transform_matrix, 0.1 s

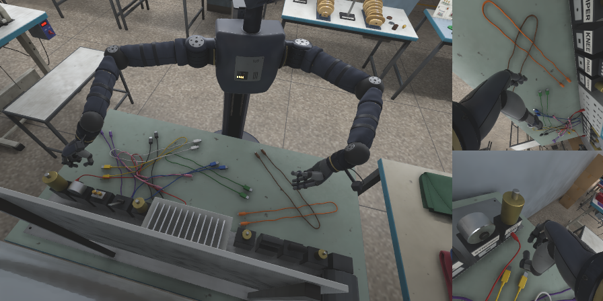R 488 -688 88, 25 2 -97, 10 -99 0, 10, tips 17 29 106, 17 65 108, 6 43 74, -10 40 66, -21 39 59. L 606 138 153, -5 -94 -34, -2 -34 94, 96, tips 15 12 123, 21 -106 124, 4 -106 125, -13 -107 122, -28 -104 102. Base. Camera 954 -179 862, -57 8 -82, 6 100 5
right matrix: 0.964 0.102 0.245 0.488 0.099 -0.995 0.023 -0.688 0.246 0.002 -0.969 0.088; gripper: 0.010; thumb: 0.017 0.029 0.106; index: 0.017 0.065 0.108; middle: 0.006 0.043 0.074; ring: -0.010 0.040 0.066; little: -0.021 0.039 0.059
left matrix: 0.998 -0.020 -0.053 0.606 -0.057 -0.342 -0.938 0.138 0.000 0.939 -0.343 0.153; gripper: 0.096; thumb: 0.015 0.012 0.123; index: 0.021 -0.106 0.124; middle: 0.004 -0.106 0.125; ring: -0.013 -0.107 0.122; little: -0.028 -0.104 0.102
base: 0.000 0.000 0.000

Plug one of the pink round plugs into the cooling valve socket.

right matrix: 0.940 0.242 0.240 0.471 0.235 -0.970 0.058 -0.673 0.247 0.002 -0.969 0.101; middle: 0.006 0.043 0.073; little: -0.022 0.039 0.059
left matrix: 0.998 -0.020 -0.053 0.606 -0.056 -0.343 -0.938 0.138 0.001 0.939 -0.343 0.153
